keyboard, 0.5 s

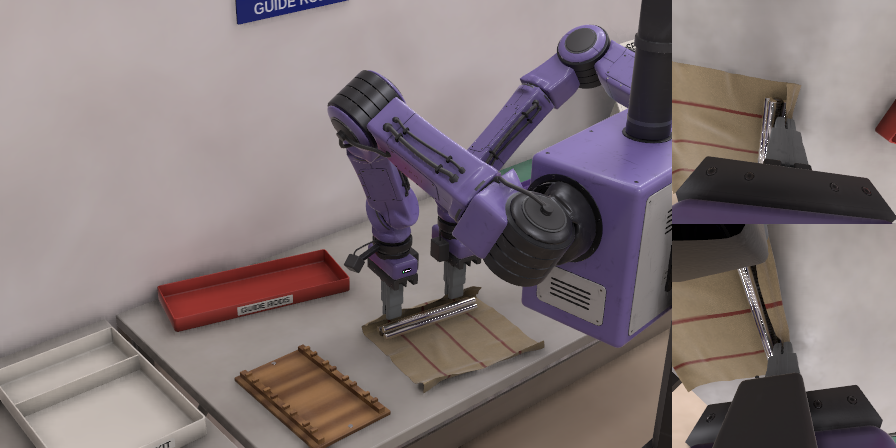R 201 976 1596, 0 100 0, -47 0 88, 2. L 82 976 1529, 0 100 1, -47 -1 88, 2. Base. Camera 1815, -1 46 89, 100 2 0

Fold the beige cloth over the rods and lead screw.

R> d4 s7 z15 L> d3 r1 s7 z15
